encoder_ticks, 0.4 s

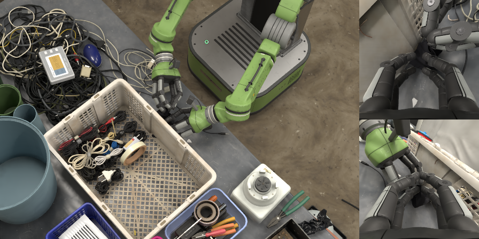R joints -24 3 30 57 80 -38 -1, 624 180 80, 57 80 -18, 77 -44 47, 0, tips 18 -4 147, 18 6 148, -18 9 149, -18 -6 148. L joints 21 -4 47 51 75 -80 15, 653 222 32, 65 -53 -55, -76 -51 -41, 12, tips 18 14 147, 18 -14 147, -18 -14 146, -18 14 147. Torso joints 513. Camera 1145 805 1795, -28 -30 -91, -75 66 1
1778,2082,2394,2697,2953,1618,2032,0,18,-4,147,18,6,148,-18,9,149,-18,-6,148,2287,2005,2584,2627,2896,1132,2215,12,18,14,147,18,-14,147,-18,-14,146,-18,14,147,513

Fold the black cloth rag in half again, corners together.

1767,2069,2398,2709,2924,1656,2015,0,18,10,140,18,-16,137,-18,-15,137,-18,17,137,2293,2005,2590,2628,2900,1122,2221,11,18,14,147,18,-14,147,-18,-14,146,-18,18,148,513
